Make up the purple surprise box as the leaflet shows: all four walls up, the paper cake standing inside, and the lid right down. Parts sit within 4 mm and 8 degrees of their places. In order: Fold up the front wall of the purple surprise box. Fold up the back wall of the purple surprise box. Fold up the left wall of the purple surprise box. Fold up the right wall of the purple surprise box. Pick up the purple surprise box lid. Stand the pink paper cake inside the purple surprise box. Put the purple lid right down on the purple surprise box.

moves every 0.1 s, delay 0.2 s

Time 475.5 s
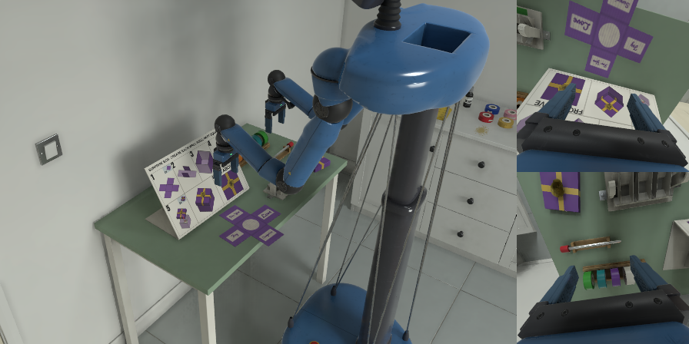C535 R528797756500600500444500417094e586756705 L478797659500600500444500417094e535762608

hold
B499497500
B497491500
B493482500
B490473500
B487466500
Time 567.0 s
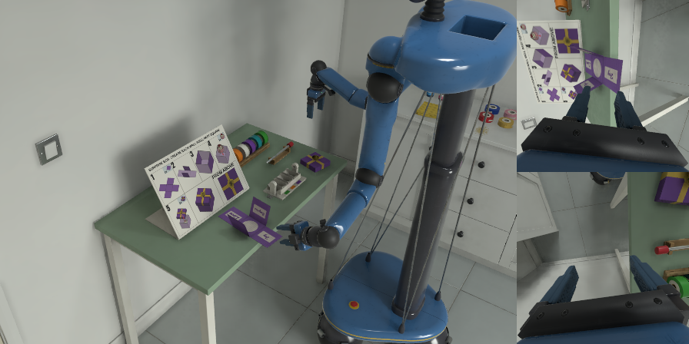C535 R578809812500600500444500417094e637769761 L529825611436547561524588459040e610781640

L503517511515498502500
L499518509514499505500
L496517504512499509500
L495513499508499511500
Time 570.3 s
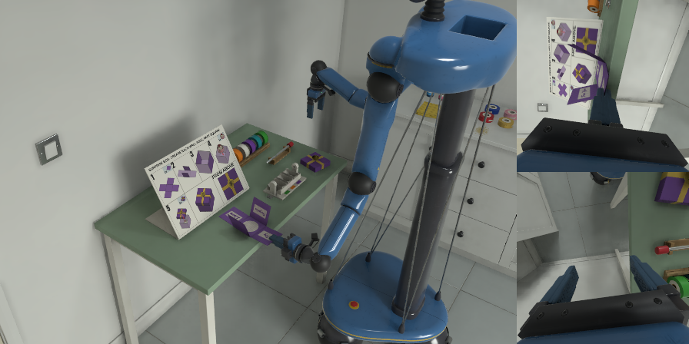C535 R578809812500600500444500417094e637769761 L521839622429516569511599489000e601780629

L499493501492499492500
L498493501492499492500
L498494501492500492500
L498494501492500492500
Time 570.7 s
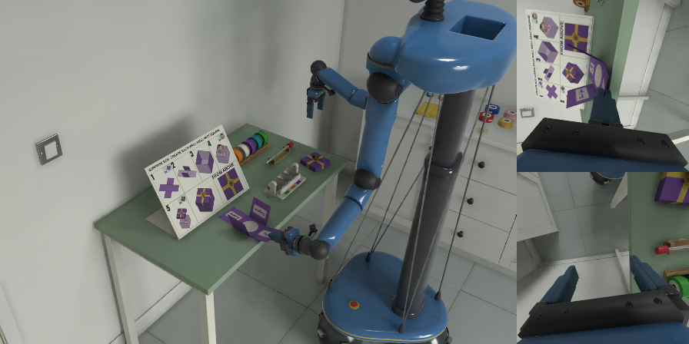C535 R578809812500600500444500417094e637769761 L520836622432533565524594477000e607781637

L499495502492500491500
L499495502492500491500
L498495503492500491500
L497495503491500491500
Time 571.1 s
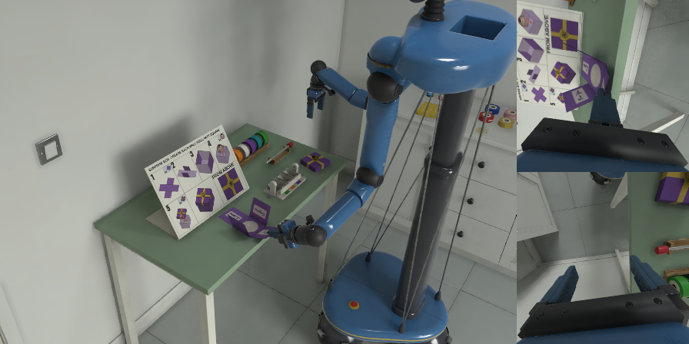C535 R578809812500600500444500417094e637769761 L519833623437549560536587466000e610781641

L497495504491500491500
L496495504491500491500
L496495503491501490500
L495495503490501490500
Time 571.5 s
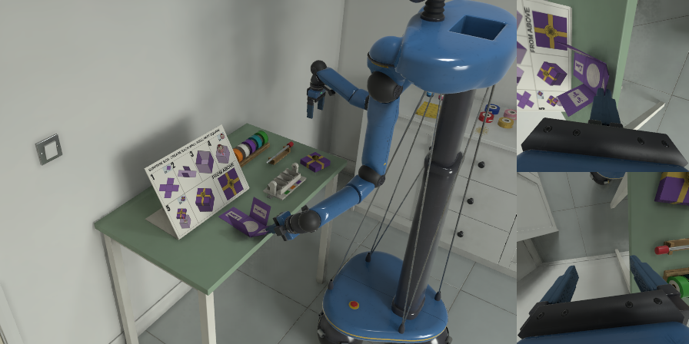C535 R578809812500600500444500417094e637769761 L518831624445565552547576455000e612781643

L495494504490500489500
L495495505489500489500
L494496506489501488500
L493496506489501487500
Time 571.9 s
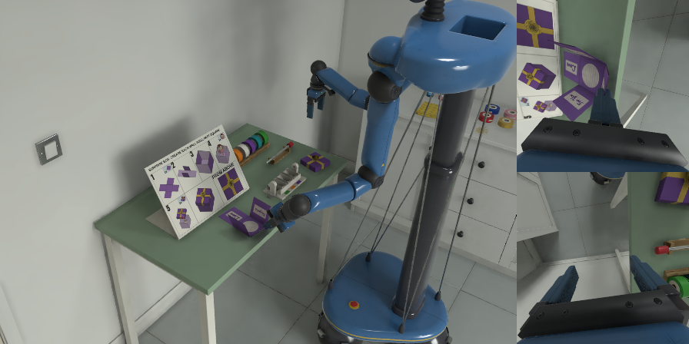C535 R578809812500600500444500417094e637769761 L516828626457580542558560445000e611781642

L493497506488501487500
L493498505488501488500
L493499505488502488500
L494499504489502489500
